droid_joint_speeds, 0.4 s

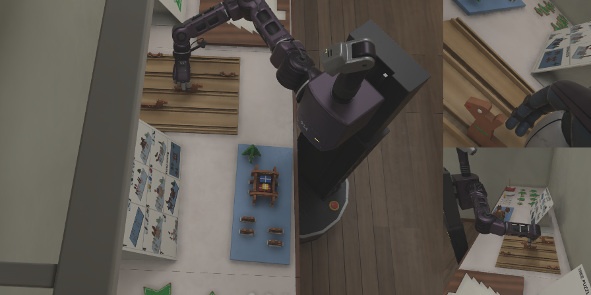R joints 109 110 -125 91 121 -64 -82, 277 -473 67, 0 0 -100, 61 79 0, 20, tips 12 24 104, 20 56 105, 5 57 104, -8 33 55, -18 33 50. Torso joints 655. Base. Camera 668 256 1485, -22 -29 -93, -80 60 0

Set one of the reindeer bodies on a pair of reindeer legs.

[0.06, -0.10, -0.31, -0.12, 0.13, 0.20, -0.18, 0.87, 0.000, 0.006, -0.001, 0.000, -0.004, 0.000, 0.000, -0.003, 0.000, 0.000, 0.000, -0.003, 0.002, 0.000, -0.002, 0.000, 0.000, 0.000, 0.000]
